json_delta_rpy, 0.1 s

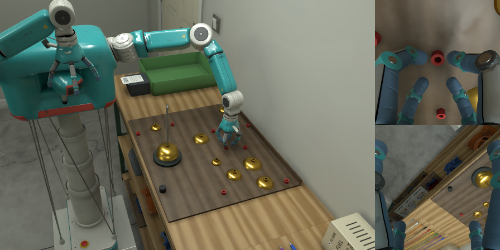R 351 51 455, 0 0 -100, 0 100 0, 126, tips 0 -73 123, 72 0 123, 0 72 123, -72 0 123. L 339 641 51, 0 0 -100, 72 -70 0, 35, tips 0 24 123, 24 0 123, 0 -24 123, -25 0 123. Base. Camera 1363 46 998, -75 29 -60, 34 94 3

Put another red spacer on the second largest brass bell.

{"left": {"position": {"x": -0.2, "y": -0.9, "z": -9.1}}}
